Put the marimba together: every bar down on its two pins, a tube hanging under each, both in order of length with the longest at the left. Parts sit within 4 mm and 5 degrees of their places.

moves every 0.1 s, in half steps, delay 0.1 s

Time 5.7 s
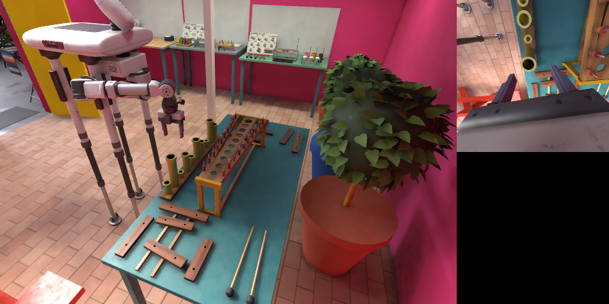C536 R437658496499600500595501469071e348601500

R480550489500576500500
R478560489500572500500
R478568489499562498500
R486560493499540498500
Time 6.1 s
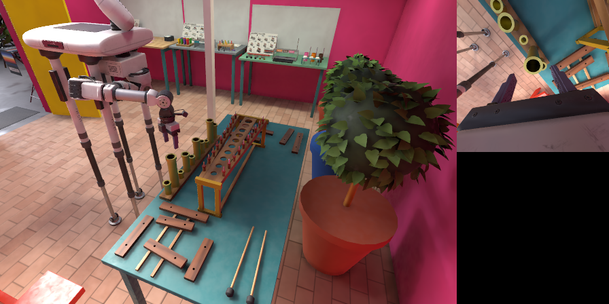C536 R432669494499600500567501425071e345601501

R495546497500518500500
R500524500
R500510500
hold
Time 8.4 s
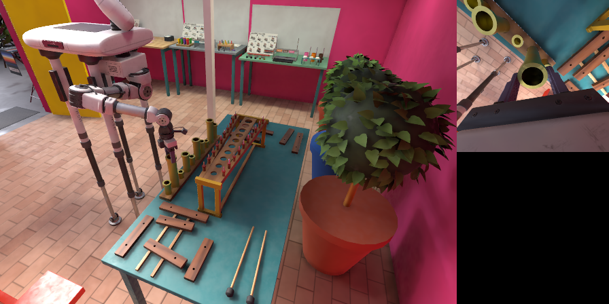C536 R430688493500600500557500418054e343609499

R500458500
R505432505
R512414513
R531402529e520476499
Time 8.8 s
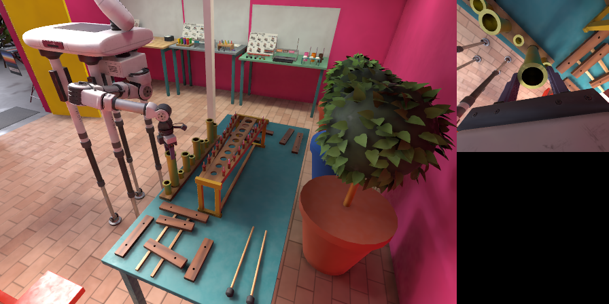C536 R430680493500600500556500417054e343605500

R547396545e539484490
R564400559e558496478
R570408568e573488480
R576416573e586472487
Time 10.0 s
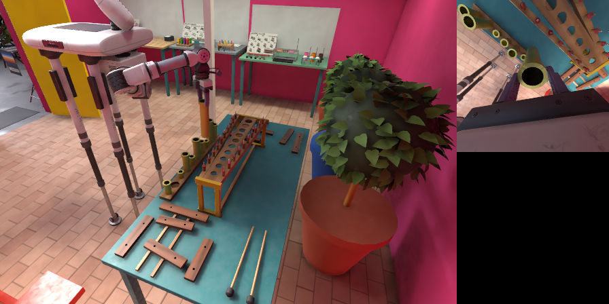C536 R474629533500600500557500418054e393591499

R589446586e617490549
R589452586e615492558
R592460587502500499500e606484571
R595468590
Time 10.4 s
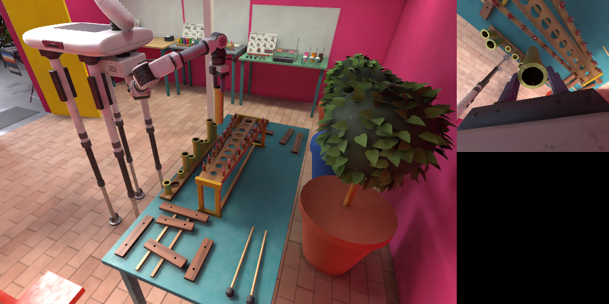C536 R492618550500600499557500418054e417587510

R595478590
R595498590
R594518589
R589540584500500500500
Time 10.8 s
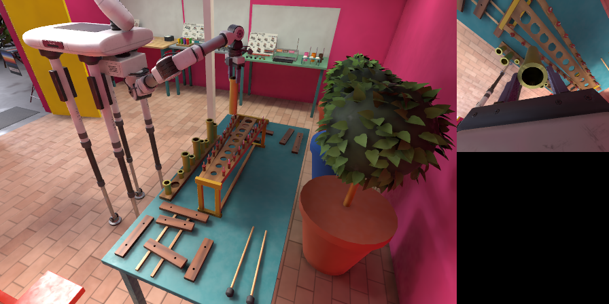C536 R512613569500600500557500418054e438585529

R583552577
R569552564
R555544549
R532538527
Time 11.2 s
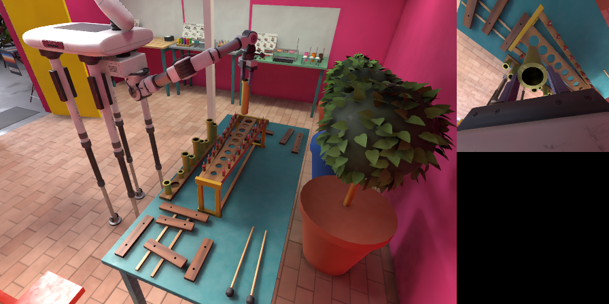C536 R529622585499600500557501418054e453591547

R513534511
R504522499
hold
hold
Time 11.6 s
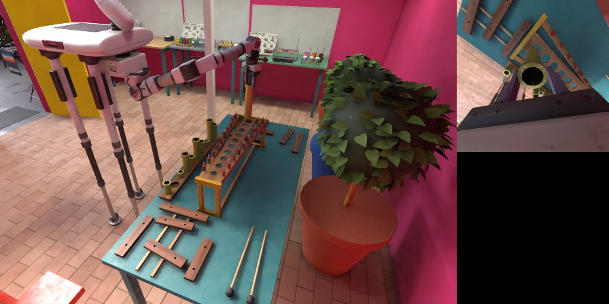C536 R534629589500600500557500418054e456594550

hold
R502506493498502501500
R505514486
R505520486498500501500
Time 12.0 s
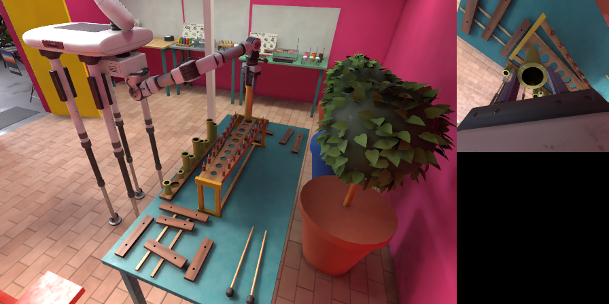C536 R534630588500600499556500417054e456594550

R503522489498498499500
R502522493
R501524496
R500532500
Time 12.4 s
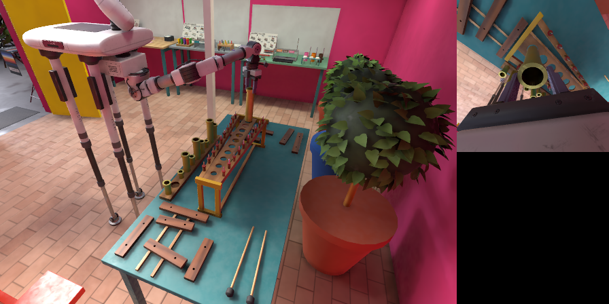C536 R535635586500600498557498418054e456596548

R500544500
R500568500
R500586500
R498598501
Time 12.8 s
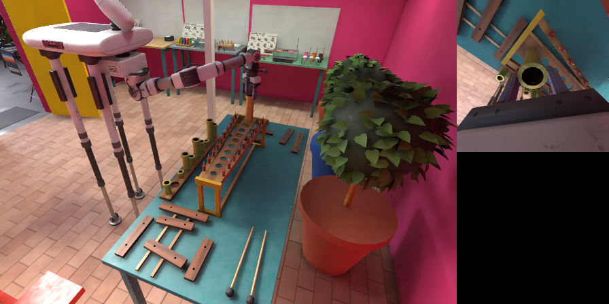C536 R535647586500600498557498418054e457600545

R500602500
R500604500
R499600498500502500500
R498586501
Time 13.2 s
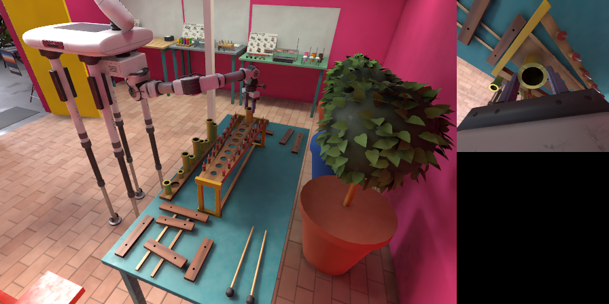C536 R535669586500600498557498418054e458610541

R498566501
R498544501
R500528500
R500514500
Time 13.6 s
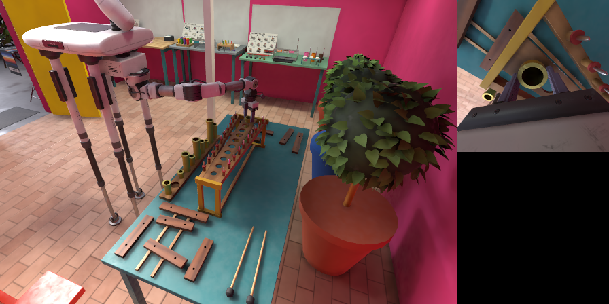C536 R535682586500600498557498418054e459617540

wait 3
R500498500500500500514
R500498500500500500509
hold
hold
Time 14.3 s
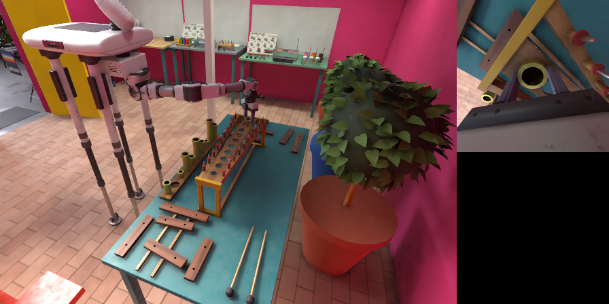C536 R535683586500600498557498418054e459618540

hold
hold
R500492500
R500478500
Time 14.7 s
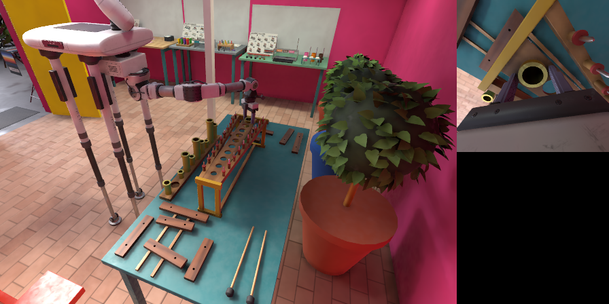C536 R535683586500600498557498418063e459618540

R494460502
R484446502
R467436507500500500506
R443432511
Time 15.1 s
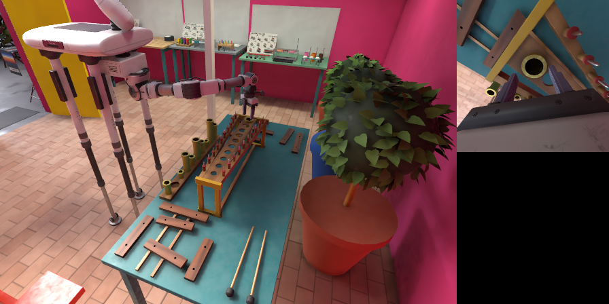C536 R533674586501600498557498418063e458614539

R421442515
R407464517
R396492520
R388514524
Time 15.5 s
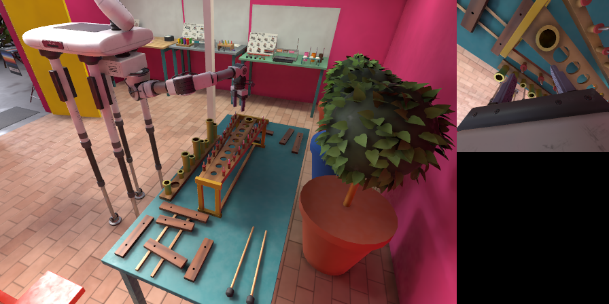C536 R516664590501600498556498417069e451606531

R385528525
R384540523
R388546522
R392546523
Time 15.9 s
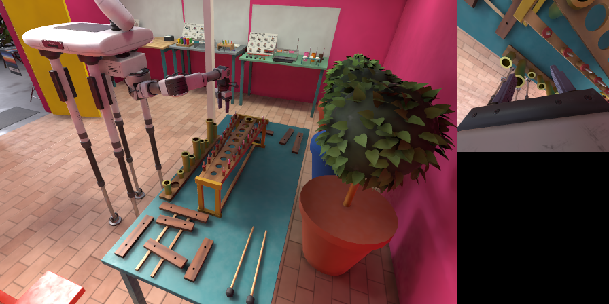C536 R492670595501600498556498417069e443603523

R406542521
R426536516
R451534511
R476534504
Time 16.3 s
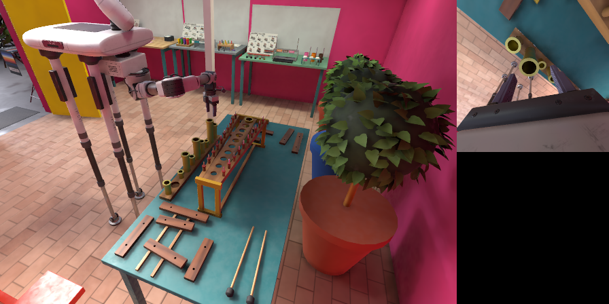C536 R474678599500600498556498417069e440604519

R492528502
hold
hold
R500500500
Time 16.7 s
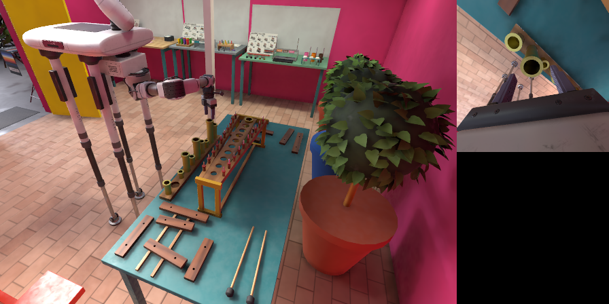C536 R473683599500600498556499417069e441606518

hold
R500508500501500498500
R498520501
R498532501
R501540502
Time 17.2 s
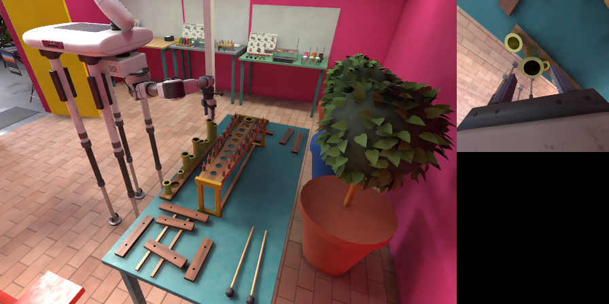C536 R472685599501600499556499417069e441607518

R501540502
R499534502
R500522500
R500510500
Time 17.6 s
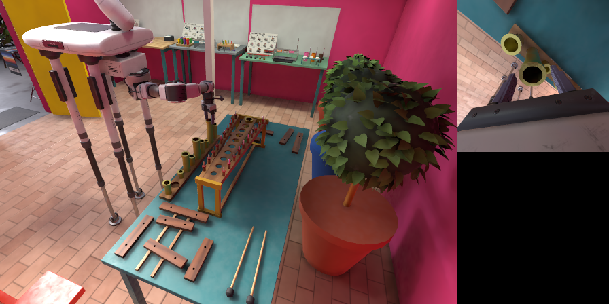C536 R472692599501600499556499417069e443611519

hold
hold
R500500500500500500470
hold
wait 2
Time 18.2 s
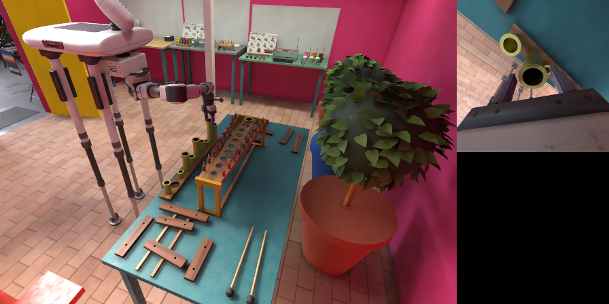C536 R472694599501600499556499417069e443611519

hold
hold
hold
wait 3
R500480500
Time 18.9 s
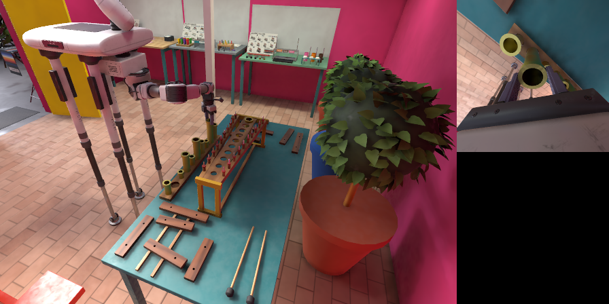C536 R472694599501600499556499417052e443611519

R500458500
R503436497
R509420494
R520400490
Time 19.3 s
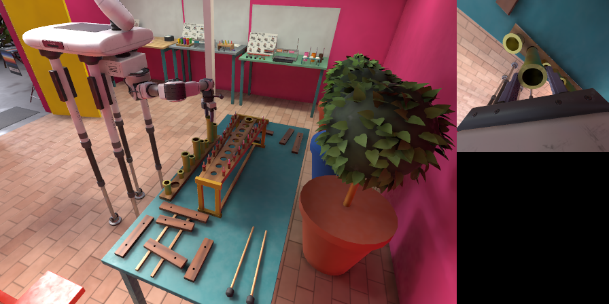C536 R472687599501600499556499417052e441608518

R531388485e478462496
R540382481e488488493
R546382477e497498497
R551384474
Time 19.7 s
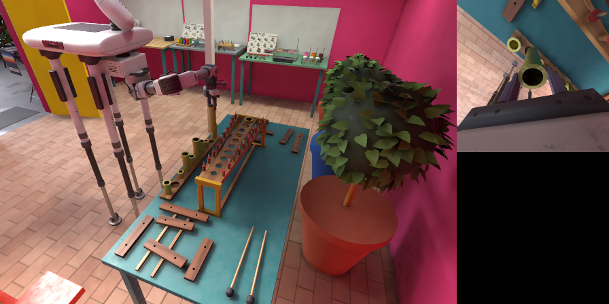C536 R478664596501600499556499417052e437601517

R553386475
R557388474
R563392471
R572402466
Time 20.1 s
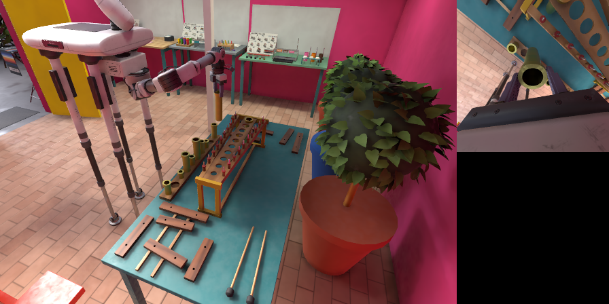C536 R489641591501600499556499417052e437595520

R579414462
R585438461500500500500
R589466460
R594500456
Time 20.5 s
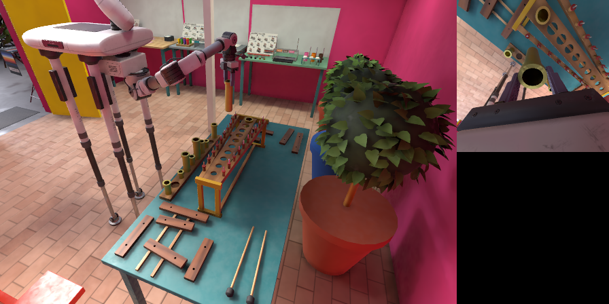C536 R505623583500600499556499417052e441590527

R596526456
R585548461
R568556469
R540554481e515522508
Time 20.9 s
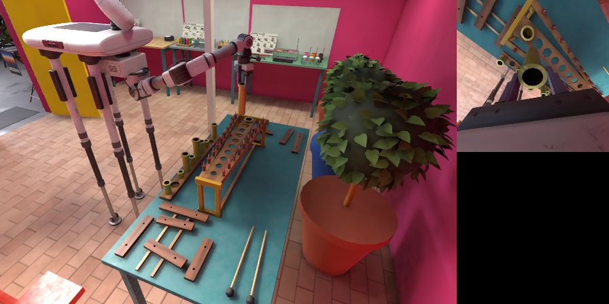C536 R524626575500600499556499417052e448594535

R518544491
R504526499
hold
hold
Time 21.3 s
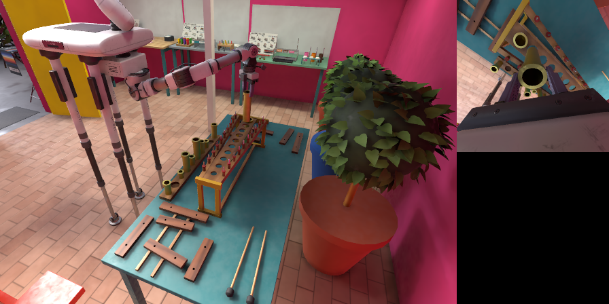C536 R529634572501600499556499417052e450598535

hold
R500510500
R500520500502500501500
R500526500
R500526500
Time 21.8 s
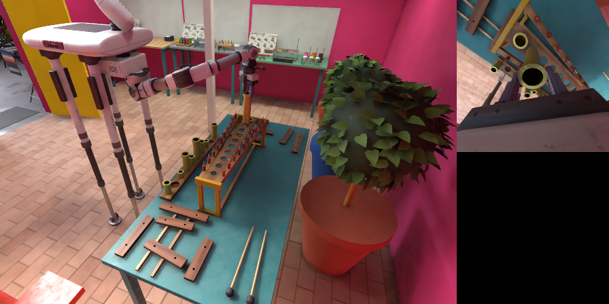C536 R529637572500600499556499417052e450599535

R500526500
R499528498
R500542500
R500562500
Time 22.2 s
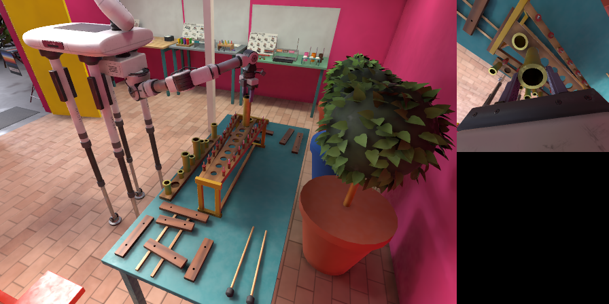C536 R529643572500600500556500417052e451602533

R500586500
R500600500
R499606502
R498604501
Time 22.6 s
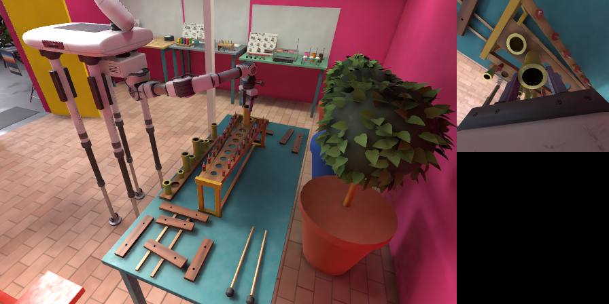C536 R530659572500600500556500417052e451609530

R500592500
R500574500
R500548500
R500530500
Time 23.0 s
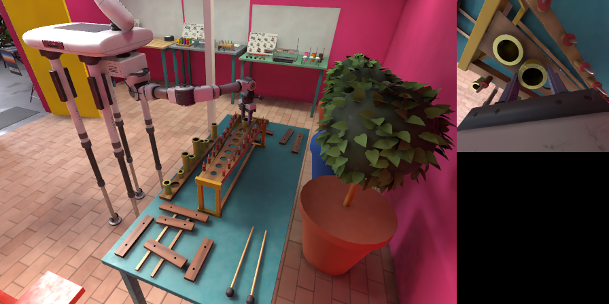C536 R529679572500600500557500418052e452618528

R501514502
hold
hold
R500500500500500500514
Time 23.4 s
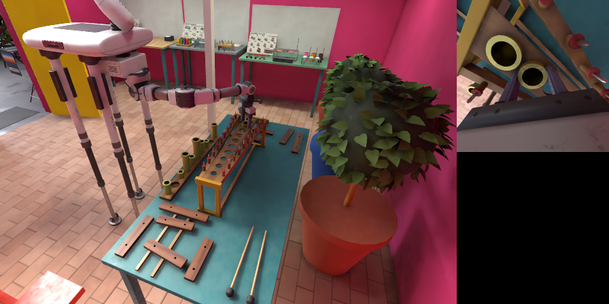C536 R529683572500600500556500417052e452620528

R500500500500500500509
hold
hold
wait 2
R500498500
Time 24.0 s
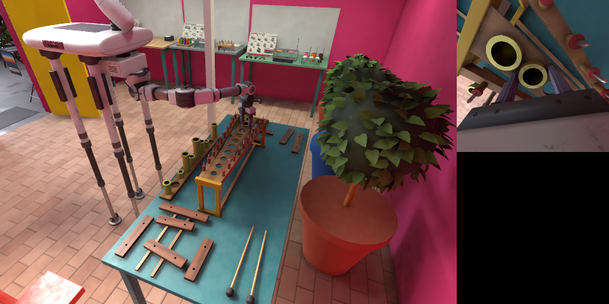C536 R529683572500600500557500418061e452620528

R500484500
R500468500
R493450498
R480438495500500500506
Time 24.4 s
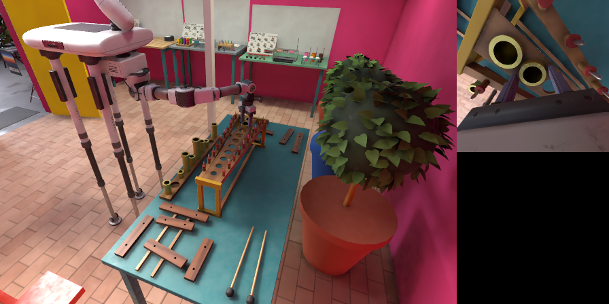C536 R529680572500600500557500418061e452619528

R458434489
R433438481
R408452473
R390468469500500500500
